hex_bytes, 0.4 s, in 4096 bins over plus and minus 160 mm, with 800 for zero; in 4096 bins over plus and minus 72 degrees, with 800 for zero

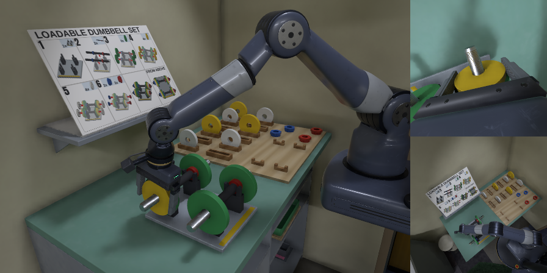R -147 437 653, -18 98 11, -81 -21 55, 101. Base. Camera 517, -1 37 93, 100 3 0

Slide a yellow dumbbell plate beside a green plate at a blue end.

80780481A7FD806803000800800800
